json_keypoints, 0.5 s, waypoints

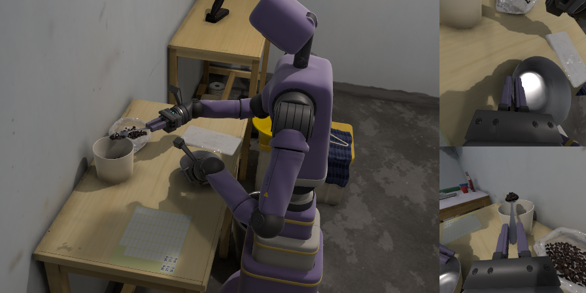R 469 -62 91, 59 81 1, 81 -59 0, 13. L 335 43 24, 54 -58 -61, -61 -77 20, 5. Camera 91 1166 951, 10 -80 -59, -98 -18 7
{"right": {"points": [397.9, -159.3, 89.4, 455.4, -52.8, 90.5, 481.7, -72.0, 90.6]}, "left": {"points": [270.6, 113.2, 96.6, 327.3, 33.4, 26.0, 342.7, 52.7, 21.1]}}

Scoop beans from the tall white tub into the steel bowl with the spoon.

{"right": {"points": [345.5, -220.8, 79.7, 371.9, -102.9, 85.3, 399.5, -112.7, 85.3]}, "left": {"points": [270.4, 112.7, 96.3, 327.5, 33.4, 25.5, 342.7, 52.4, 20.8]}}
